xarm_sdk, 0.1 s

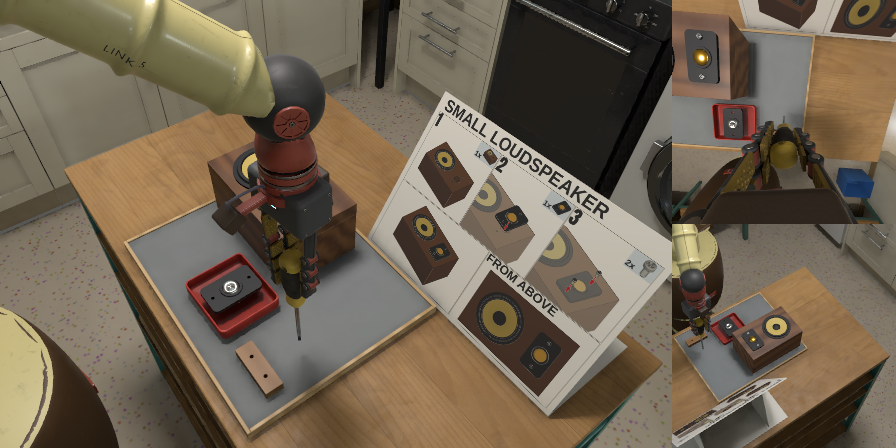R 439 -275 202, 0 0 -100, -12 -99 0, 31. Camera 120 -608 803, 52 43 -74, 64 -77 0
arm.set_servo_cartesian([438.6, -274.6, 202.4, -179.7, 0.0, -6.8])
arm.set_gripper_position(199)

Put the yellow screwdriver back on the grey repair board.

arm.set_servo_cartesian([438.6, -276.9, 177.5, -179.9, 0.2, -7.3])
arm.set_gripper_position(137)
